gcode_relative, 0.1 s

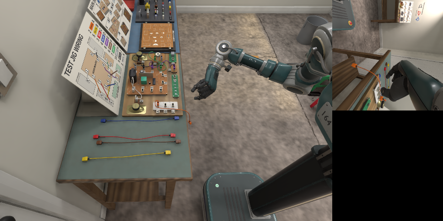R 321 -365 857, 76 15 -63, -20 98 -1, 16, tips 15 25 124, 15 68 125, 6 43 74, -10 40 66, -21 39 59. Base. Camera 478 207 1550, -3 -57 -82, -100 3 1

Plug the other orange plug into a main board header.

G91 G1 X-9.3 Y-1.2 Z-5.4 A0.2 B-0.2 C1.1 S16.3
